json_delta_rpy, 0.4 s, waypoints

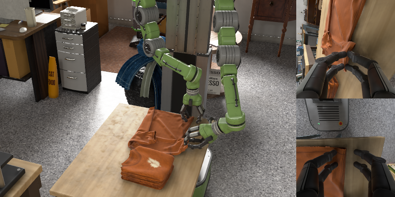R 302 145 19, 0 7 -100, 0 100 7, 41, tips 18 -29 146, 18 28 147, -18 29 147, -18 -29 147. L 530 175 41, 0 -77 -64, -26 62 -74, 0, tips 19 10 145, 18 -4 142, -18 -9 145, -18 6 144. Base. Camera 1818 423 1024, -82 -28 -50, -33 94 1

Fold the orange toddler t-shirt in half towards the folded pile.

{"right": {"position": {"x": 0.6, "y": -1.8, "z": -5.5}, "rotation": {"roll": 0.1, "pitch": 0.0, "yaw": 0.0}, "grip": 0.11, "thumb": {"thumb_x": 0.0, "thumb_y": 13.4, "thumb_z": -4.1}, "index": {"index_x": 0.0, "index_y": -20.2, "index_z": -6.0}, "middle": {"middle_x": 0.0, "middle_y": -19.4, "middle_z": -6.0}, "ring": {"ring_x": 0.0, "ring_y": 20.4, "ring_z": -6.4}}, "left": {"position": {"x": -0.5, "y": -0.2, "z": 0.4}, "thumb": {"thumb_x": 0.0, "thumb_y": -22.9, "thumb_z": -13.0}, "index": {"index_x": 0.0, "index_y": 26.8, "index_z": -16.8}, "middle": {"middle_x": 0.0, "middle_y": 32.5, "middle_z": -20.6}, "ring": {"ring_x": 0.0, "ring_y": -29.7, "ring_z": -19.0}}, "base": {"forward": -0.7, "left": 0.0, "turn_left": 0.0}}
